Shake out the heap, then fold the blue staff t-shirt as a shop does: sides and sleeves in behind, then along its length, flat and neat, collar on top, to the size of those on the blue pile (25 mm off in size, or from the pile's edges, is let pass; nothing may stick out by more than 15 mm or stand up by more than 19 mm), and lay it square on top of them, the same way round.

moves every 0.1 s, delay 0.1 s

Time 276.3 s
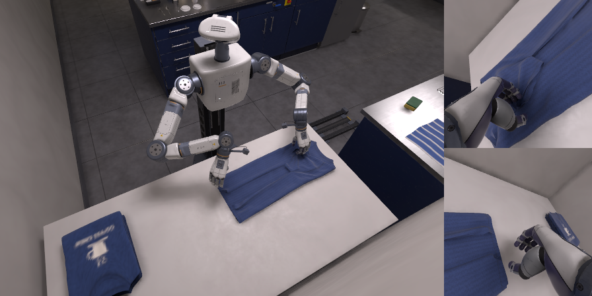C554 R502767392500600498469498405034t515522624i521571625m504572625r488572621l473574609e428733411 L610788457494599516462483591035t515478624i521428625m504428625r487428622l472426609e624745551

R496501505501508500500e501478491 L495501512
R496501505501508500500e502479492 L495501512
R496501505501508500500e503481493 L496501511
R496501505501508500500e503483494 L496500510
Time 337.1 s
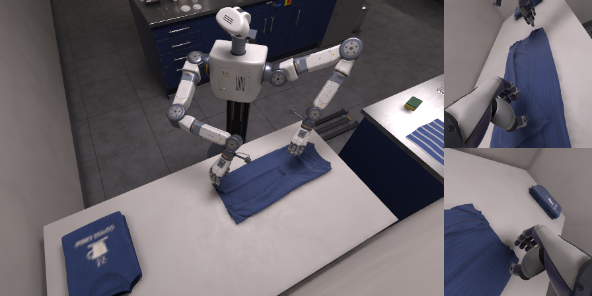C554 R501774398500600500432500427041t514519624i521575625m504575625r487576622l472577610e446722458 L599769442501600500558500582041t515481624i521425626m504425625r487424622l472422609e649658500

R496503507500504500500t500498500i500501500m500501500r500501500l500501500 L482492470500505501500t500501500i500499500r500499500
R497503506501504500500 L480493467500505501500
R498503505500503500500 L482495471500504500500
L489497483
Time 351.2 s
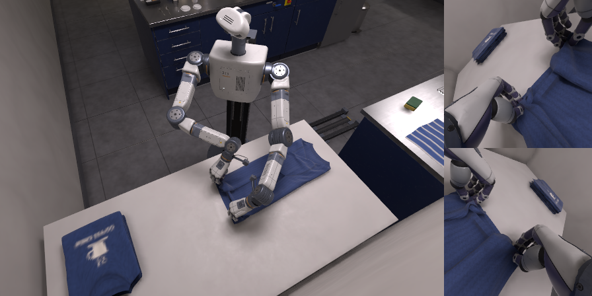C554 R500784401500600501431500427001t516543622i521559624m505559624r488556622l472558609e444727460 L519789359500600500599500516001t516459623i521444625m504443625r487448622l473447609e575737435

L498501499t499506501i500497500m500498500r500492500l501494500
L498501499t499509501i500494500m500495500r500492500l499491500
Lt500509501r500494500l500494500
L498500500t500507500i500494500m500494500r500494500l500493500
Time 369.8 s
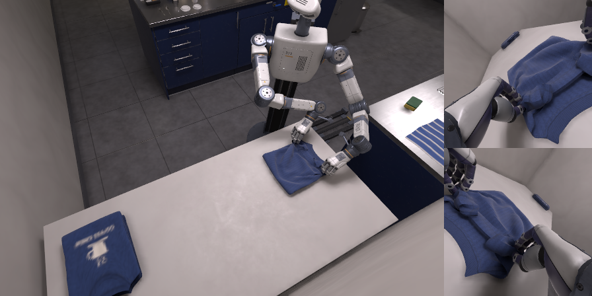C554 R616786469485597483433477430001t516543622i521559625m505559624r488556622l472558609e560730502 L643786419479597490588523541000t515458623i521444626m504445625r487451622l472448609e705756506

R500501501502500498500t499493502i500502500m499503501r500506500l500506500e496510504 L501501499502500497500t500508501i500495500m500494500r501492500l499490500
R500500500502499498500t499487503i500505501m499505501r500509500l500507500e496508503 L501500499502500497500t500510501i500493500m500493500r500490500l500491500
R500500500503499498500t499485503i500507501m500506501r500508500l500507500e496507503 L501500500501500497500t500509501l500493500
R500500500503500497500t499489501m500505500r500506500l500506500 L500500500501501496500t500506500i500495500m500495500r500493500l501494500
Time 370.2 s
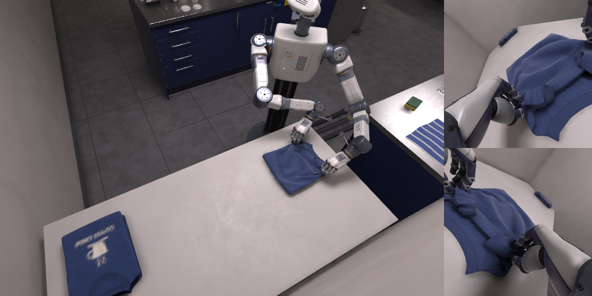C554 R616786469487598486433481428014t515534624i521563625m504563625r488563622l472564610e558733504 L644786419483598493589519541013t515467624i521439626m504439625r488440622l472438609e705755504

R500500500503500497500t500494500i500504500m500504500l500505500 L500500500502501496500t500505500i500496500m500496500r500495500l501494500
R500499500503500497500t500496500i500504500m500504500r500504500l500505500 L500499500502501496500t500504500i500496500m500495500r500495500l500495500
R500499499504500497500t500496500i500504500m500504500r500504500l500505500 L500499500502500495500t500504500i500496500m500495500r500495500l500495500
R501499500504500496500t500496500i500504500m500504500r500504500 L500498500502500495500t500504500i500496500m500495500r500495500l500496500
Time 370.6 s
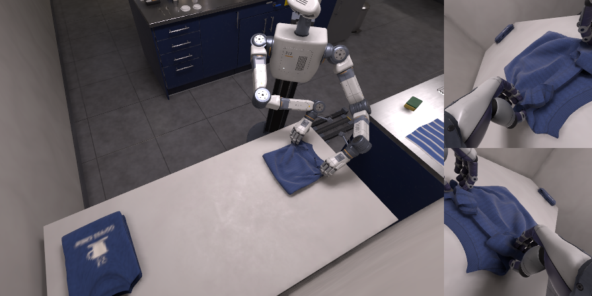C554 R616786470491599491432487428028t515525625i521568625m504569625r488569622l472571610e557734504 L644786419489599495591513540024t515473625i521433626m504433625r487433622l472431609e704753503

R500498500503500496500t500496500i500504500m500504500r500504500l500504500 L499498500502501495500t500505500i500496500m500496500r500496500l500496500
R500498500503500496500t500496500i500504500m500504500r500504500l500503500 L499499500502501496500t500505500i500495500m500496500r500496500l500496500
R499498499504500497500l500503500 L499498500502501496500t500504500m500497500r500497500l500496500
R499496498504500496500 L499495500502502495500
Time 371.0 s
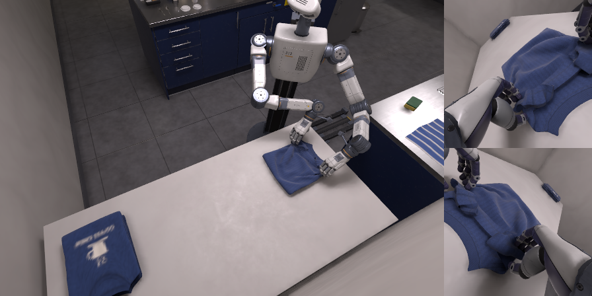C554 R617785470497600496431495427038t515521625i521573625m504574625r488574622l472576610e555734504 L644785419495600498592506540036t515478624i521428626m504428625r487427622l472425609e703751500

R499493497504500496500t500499500i500501500 L498493500502503494500t500502500i500498500m500498500r500498500l500498500
R499489497504500496500e494492497 L496490500502504494500i500499500
R498487496504500496500t500499500i500501500m500501500r500501500e493487495 L495488501502504495500t500502500i500499500l500499500
R497487495504500496500e492486495 L494487501502504495500i500499500m500499500r500499500
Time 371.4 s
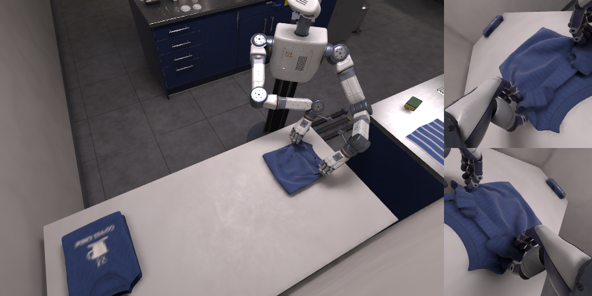C554 R617782469502600502431502427040t515519625i521575625m504575625r488575622l472577610e552733504 L643782420503600501593497536040t515480624i521426626m504425625r487425622l472423610e702749497

R497489494504500496500e493486495 L493488501502504495500
R497491493504500496500e493487496 L491490501502505495500
R496492491503500497500e494487496 L490492502501506495500
R495493490503500497500e494489497 L489493502501507496500
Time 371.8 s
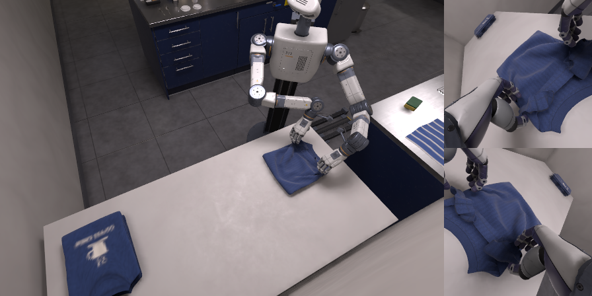C554 R616778467507599507432510428041t514519625i521575625m504575625r488576622l472577610e549728502 L640778420509600503595490530042t515482624i521425626m504425625r487424622l472423610e699745492

R494494488503500497500e493487497 L487494503501507496500
R494495487503500497500e492485497 L485495503501507496500
R493496487503500497500e494488497 L485496503501506496500
R495498491 L490498502501504498500
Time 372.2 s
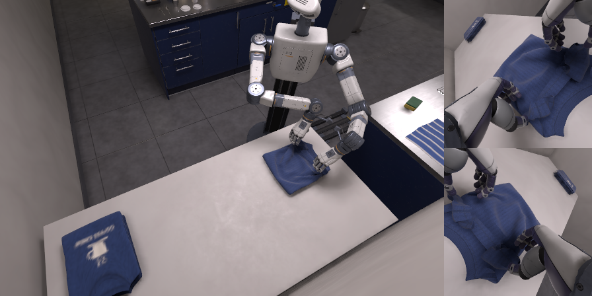C554 R614775462511599511432516428041t515519625i521575625m504575625r488576622l472577610e547722501 L635775421516599503597484520042t515482624i521425626m504425625r487424622l472423610e694743489

hold
hold
hold
R500507500 L500508500500500499500
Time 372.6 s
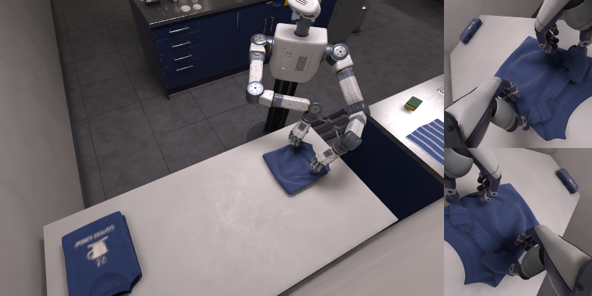C554 R613775460512598513432517428041t515519625i521575625m504575625r488576622l472577610e546721500 L634775421517599503597483518042t515482624i521425626m504425625r487424622l472423610e692742487

R500515500501500499500 L500515499
R501518501 L501518499500500499500
R501515501 L502516498500500499500
R502513501 L502514499500500498500
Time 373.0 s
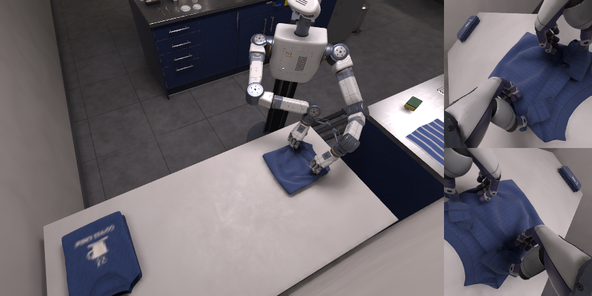C554 R613780460513598514433519429041t515519625i521575625m504575625r488576622l472577610e546724501 L634780421518598504597482518042t515482624i521425626m504425625r487424622l472423610e691744488

R502511501501500499500 L502512500
R503509501 L503509501
R504507501501500499500 L504507501500500499500
R506504503 L506504503
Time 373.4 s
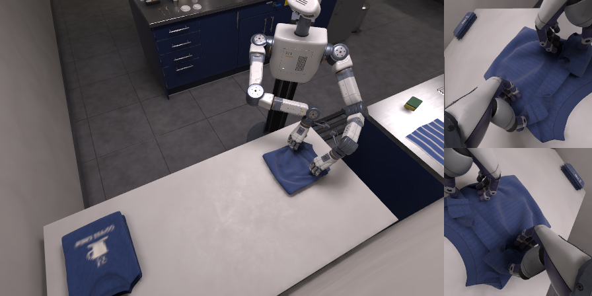C554 R614784461514598515433520429041t514519625i521575625m504575625r488576622l472577610e547726502 L635785421520598504596480518042t515482624i521425626m504425625r487424622l472423610e691745489

R509502505 L508502504
R512502506 L511501506
R514502506 L514501506
R513501506501501499500 L514501507500500499500
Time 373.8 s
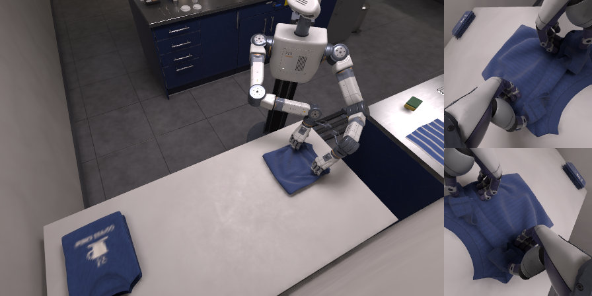C554 R618785463514598515433520429042t514519625i521575625m504576625r488576622l472577610e549727502 L639786423521598504596479518042t515482624i521425626m504425625r487424622l472423610e694746490

R512501506 L512501506500500498500
R511501506501500498500e508499499 L511501506
R512501506502500498500 L512501506501499498500
R513500506 L513501506501499498500
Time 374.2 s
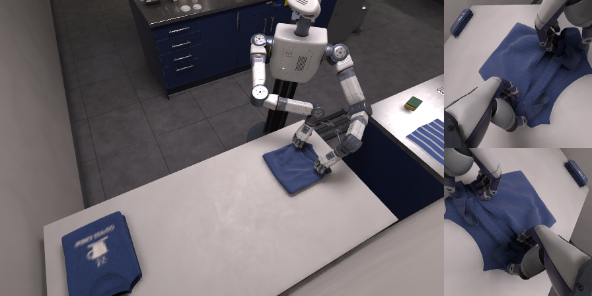C554 R622786465516597516433523429042t515519625i521575625m504576625r488576622l472577610e553728502 L644786426522597504596477518042t515482624i521424626m504425625r487424622l472423610e698746493

R513501506502500499500 L513501506500500497500
R512501506502500498500 L512501507
R512501506 L512500507501500498500i500501500
R512500506501500498500 L512500506501500498500
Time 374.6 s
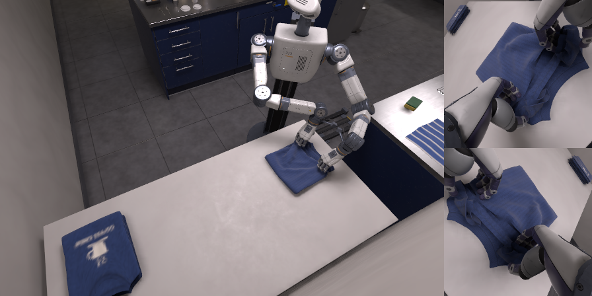C554 R628786468518597519433526430042t515519625i521575625m504576625r488576622l472577610e556729502 L649786428525597504595474518042t515482624i521424626m504424625r487424622l472423610e702746495

R512500505501500499500 L512500505501500497500
R512500505502500498500 L512501505
R511500505 L511501506500500498500
R510501505502500498500 L511501506500500498500i500501499
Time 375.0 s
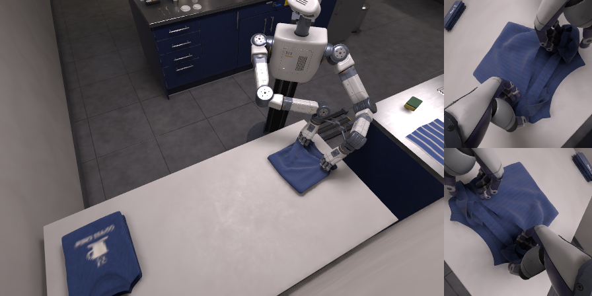C554 R633786470520596521434529431042t515519625i521575625m504576625r488576622l472577610e560730502 L653786431528596505594471518042t515482624i521425626m504424625r487424622l472423610e705745496

R510501505 L510501505501500497500
R509501504502500498500 L509500504501500497500
R508500504 L508500504
R507500503501500499500 L507501503500500498500m500501500
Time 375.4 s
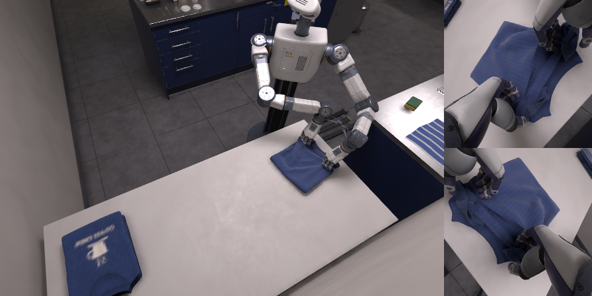C554 R636786472522595523435532432042t515519625i521575625m504576625r488576622l472577610e563731503 L657786433532595506593468517042t515482624i521425625m504424625r487424622l472423610e708745498

R507499503501500499500l500501500 L506500503500500498500i500500501l500499500
R506497503501500499500 L505497503m501500500
R505493502t500499500i500501500r500501500 L505493503t500501500i500499501r500499500
R504487502e502491497 L505487502i500499500m500499500
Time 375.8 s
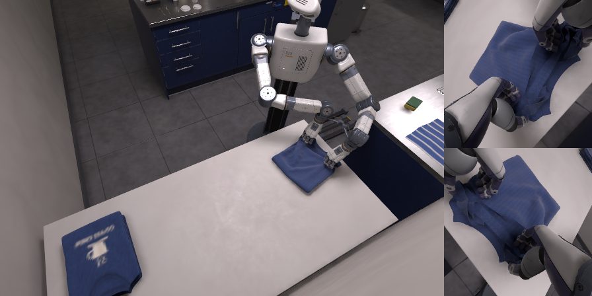C554 R639786474523594524435534432042t514519625i521575625m504576625r488576622l472578610e564731503 L660786434533594505592466517042t515482624i521425626m504425625r487424622l472422610e710744499

R503483502t501499500m500501500l500501500e501485495 L504483502l500499500
R502482501499500501500e501484495 L502482501500499501500
R500483501498500502500t500499500i500501500r500501500l500501500 L500483500500498503500t500501500i500499500m500499500r500499500
R497484500496500504500 L498484497499497505500
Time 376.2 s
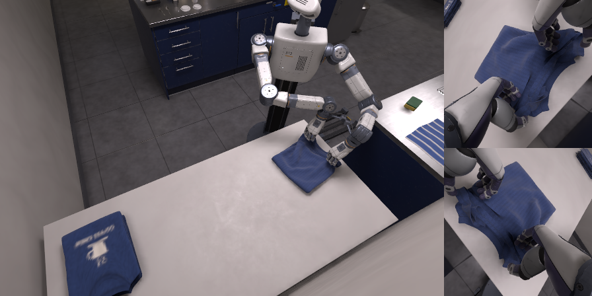C554 R640779474522595523435532432043t515518625i521576625m504576625r488577622l472578610e565726502 L661779435533594506593467518044t515482624i521424626m504424625r487423622l472421610e712742499

R494484499495500505500t500499500m500501500l500501500e500483495 L497484495499497507500m500499500l500499500
R492485499495500505500t500499500e498482495 L494485493499497508500
R490486499495500505500 L493486492499496507500
R492491499 L494491495499497505500
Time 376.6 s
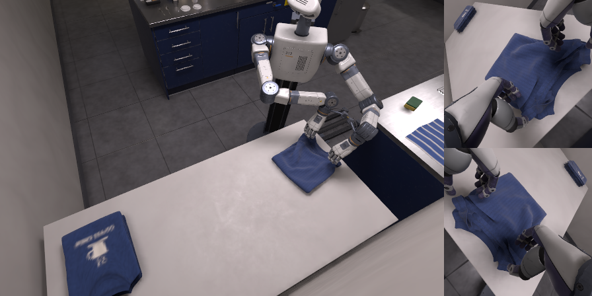C554 R637773474516597517433524430045t515517625i521577625m504577625r488577622l472579610e565720500 L659773433523597505594476523045t515483624i521423626m504423625r487423622l472420610e713741499

R496496499499500502500
hold
hold
hold
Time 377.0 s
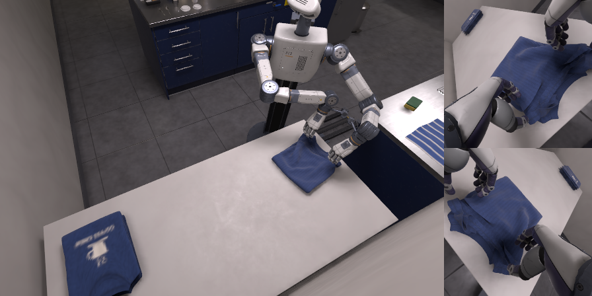C554 R636771473514598515432521429045t515517625i521577625m504577625r488577622l472579610e565718500 L658771432520598505595479525045t515483624i521423626m504423625r487423622l472420610e712741499

R500496500e499496500 L500496500e501495499
R500489500e499488500 L500488500e501487499
R500480500e499480500 L500479500e500480499
R500473500e499476500 L500473500e500476499
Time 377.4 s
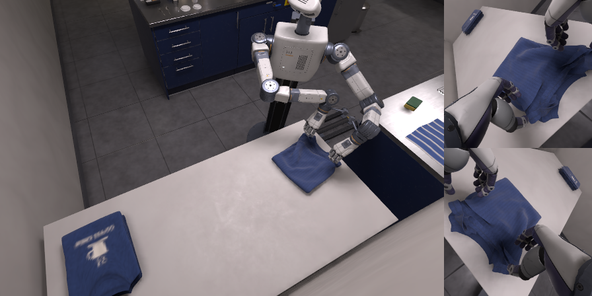C554 R636768473514598515432521429045t515517625i521577625m504577625r488577622l472579610e565716499 L658768432520598505595479525045t515483624i521423626m504423625r487423622l472420610e713739498

R500472501e499476500 L500473500e500476499
R500476500e500477500 L500476500e500477500
R500478500e500477500 L500477500e500477500
R500478500e500477500 L500478500e500477500
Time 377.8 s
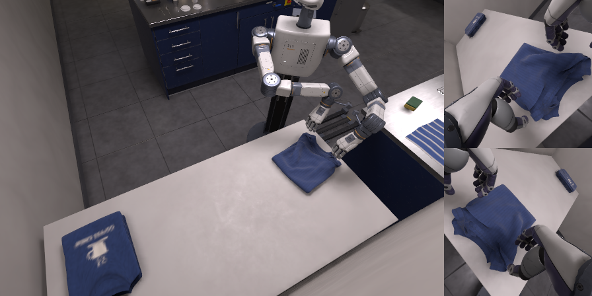C554 R636757473514598515432521429045t515517625i521577625m504577625r488577622l472579610e565707499 L658758432520598505595479525045t515483624i521423626m504423625r487423622l472420610e713729498

R500478500e500477500 L500477500e500477500
R500481500e500479500 L500481500e500479501
R500488500e500485501 L500488500e500484501
hold
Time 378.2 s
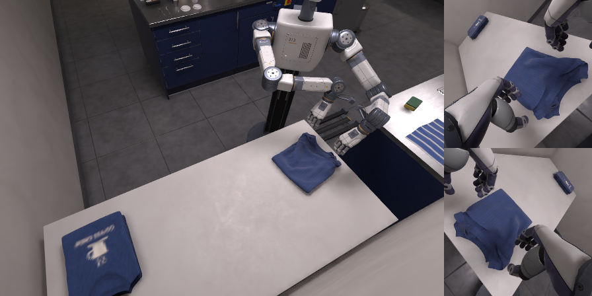C554 R636749473514598515432521429045t515517625i521577625m504577625r488577622l472579610e565697499 L658749432520598505595479525045t515483624i521423626m504423625r487423622l472420610e713720498

hold
hold
hold
hold
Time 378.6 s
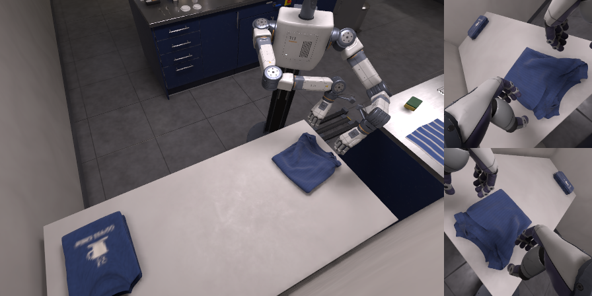C554 R636749473514598515432521429045t515517625i521577625m504577625r488577622l472579610e565696500 L658749432520598505595479525045t515483624i521423626m504423625r487423622l472420610e713719499

B501499500
B504495500
B510487500
B518478500
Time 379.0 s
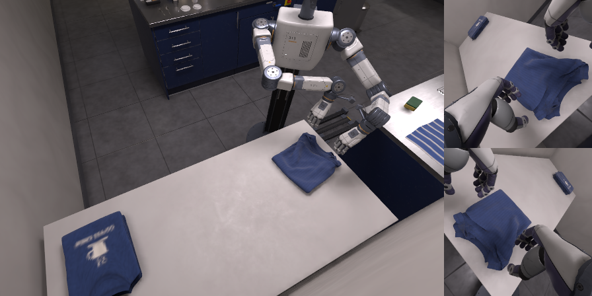C554 R635749473514598515432520429045t515517625i521577625m504577625r488577622l472579610e564696499 L657749431520598505595480525045t515483624i521423626m504423625r487423622l472420610e712719498

B526469500
B532462500
B537457500
B540453500
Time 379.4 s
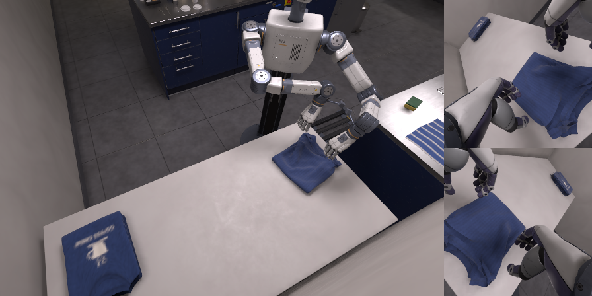C554 R621749466514598515432520429045t515517625i521577625m504577625r488577622l472579610e549696492 L643749424520598505595479525045t515483624i521423626m504423625r487423622l472420610e697719491

B540451501
B541450501
B540452500
B537456500
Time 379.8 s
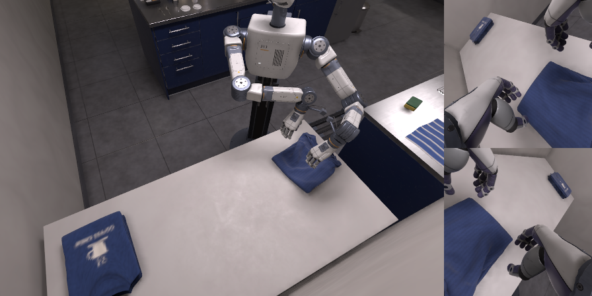C554 R592749452514598515432521429045t515517625i521577625m504577625r488577622l472579610e525696479 L615749410520598505595479525045t515483624i521423626m504423625r487423622l472420610e673719479

B532461500
B527467500
B521475500
B514483500
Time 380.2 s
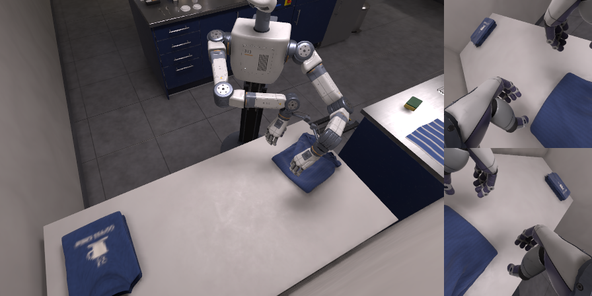C554 R573749442514598515433521429045t515517625i521577625m504577625r488577622l472579610e504696469 L595749400520598505595479525045t515483624i521423626m504423625r487423622l472420610e652719468

B506493500
B501499505
B499501515
B500500528
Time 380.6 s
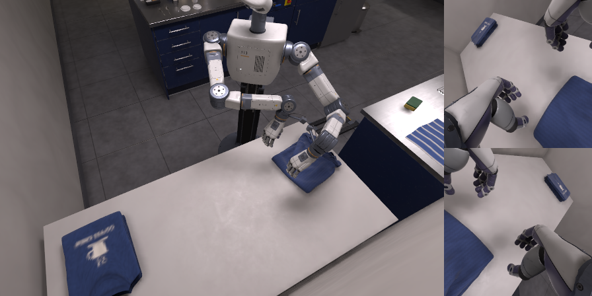C554 R570749440514598515433521429045t515517625i521577625m504577625r488577622l472579610e499696466 L592749399520598505594479525045t515483624i521423626m504423625r487423622l472420610e647719466

L500500500 B500500540
B501499551
B501499560
B500500566
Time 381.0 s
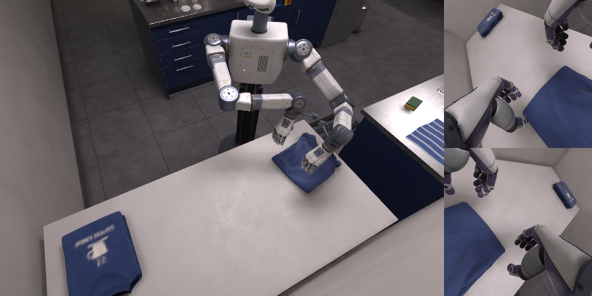C554 R586749444512598517443521420045t515517625i521577625m504577625r488577622l472579610e510696461 L614749406519598508590479538045t515483624i521423626m504423625r487423622l472420610e657719478

B500500572
B500500575
B500500576
B500500573
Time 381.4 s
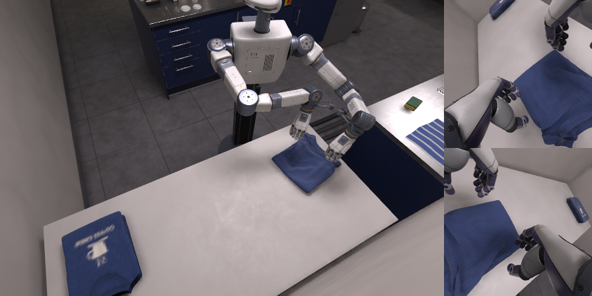C554 R609749455507598519462521410045t515517625i521577625m504577625r488577622l472579610e530696455 L645749425517598512579479557045t515483624i521423626m504423625r487423622l472420610e670719503

B500500571
B500500565
B500500557
B500500547
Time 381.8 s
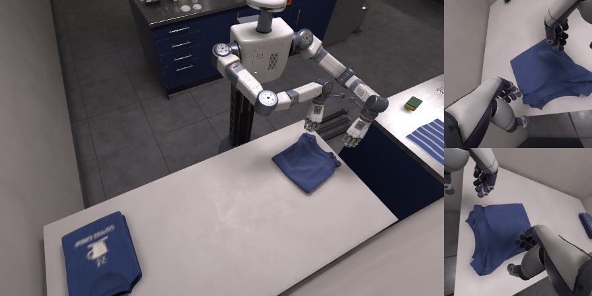C554 R628749470503598520482520404045t515517625i521577625m504577625r488577622l472579610e552696453 L669749447514598515566480572045t515483624i521423626m504423625r487423622l472420610e678719530

B500500536
B500500525
B500500512
hold
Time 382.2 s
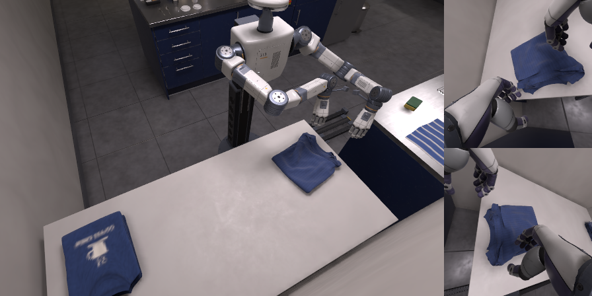C554 R636749478501598520491520402045t515517625i521577625m504577625r488577622l472579610e564696454 L679749460512598516558480579045t515483624i521423626m504423625r487423622l472420610e680719545

hold
hold
hold
hold
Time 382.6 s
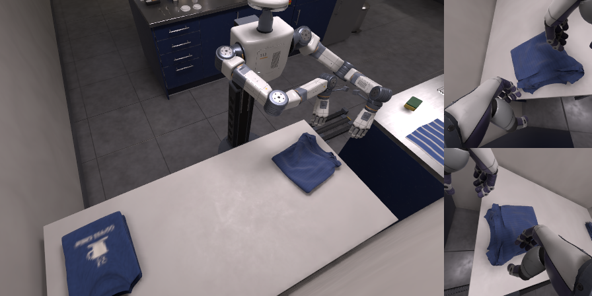C554 R636749478502598521491521403045t515517625i521577625m504577625r488577622l472579610e564696454 L679749459513598517558479578045t515483624i521423626m504423625r487423622l472420610e680719546

R495501496499502500500 L492500493499501501500
R490503491499503501500 L484500484499502501500
R486505487498504501500 L477501477499503501500
R485506487498505501500 L475502475499503501500
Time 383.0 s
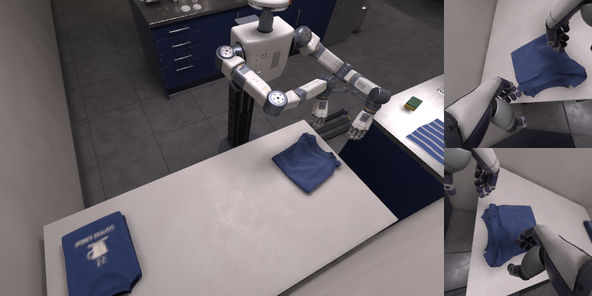C554 R633749476501598519488519403045t515517625i521577625m504577625r488577622l472579610e563696453 L675749456512598515560481578045t515483624i521423626m504423625r487423622l472420610e679719543

R483507486497506501500 L473504474498504502500
R483508487497506501500 L473504473498504502500
R483509486497507501500 L473506473498504502500
R483511485498507501500 L472508472498504502500
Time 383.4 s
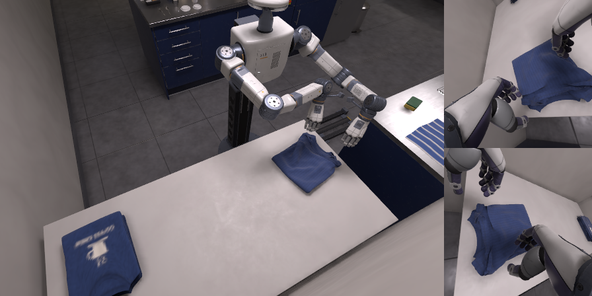C554 R627752470502599515480515403045t515517625i521577625m504577625r488577622l472579610e558698450 L665751445510599513564484575045t515483624i521423626m504423625r487423622l472420610e675721533

R482512484497508501500 L472510472498504502500
R483513485497508501500e490504494 L472511473497505502500
R484515487497508501500 L474512474497505502500
R486516488497508501500 L476514476497505503500
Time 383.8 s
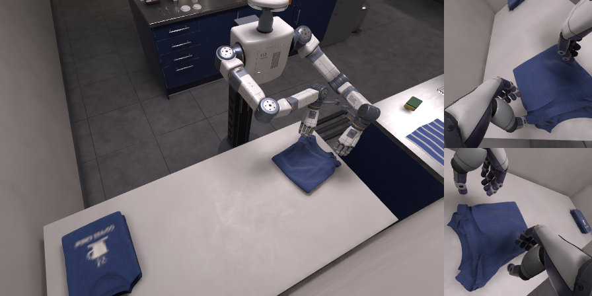C554 R620757464502599511470511405045t515517625i521577625m504577625r488577622l472579610e553701447 L654755433508599509570488571045t515483624i521423626m504423625r487423622l472420610e668723523

R487517490496508502500 L478516479497505503500
R488517490496508502500 L480517481497505503500
R490518492496508501500 L483518483498505502500
R492519494497508501500 L485519485498505502500
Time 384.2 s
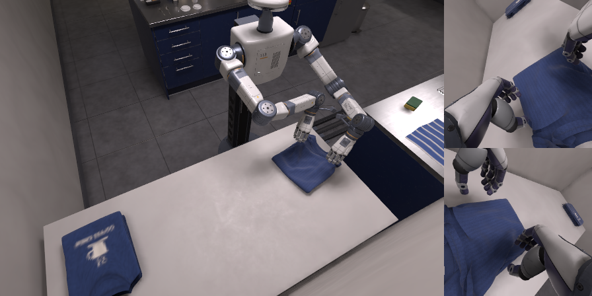C554 R615764459501600506459506409045t515517625i521577625m504577625r488577622l472579610e550704446 L645761424505600505575493566045t515483624i521423626m504423625r487423622l472420610e662725516

R494519495497508501500 L488520489497505502500
R496519496497508501500 L491520491497505503500
R498518498497507501500 L495519495498504502500
R500518500498505501500e502517510 L497519496498504502500
